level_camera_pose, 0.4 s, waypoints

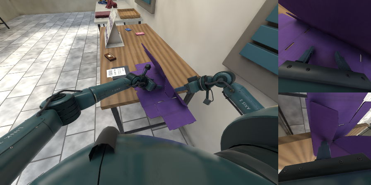R 214 416 387, -58 72 39, -74 -27 -61, 0. L 108 456 477, 66 57 48, 59 0 -81, 70. Base. Head -14 49. Camera 1254, 0 75 66, 100 0 0
R554604347442572539426473439000 L527614369566557548559500419070 B500500500 E500500

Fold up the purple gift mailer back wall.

R550606344447575539422474443000 L526616369565559548559500419070
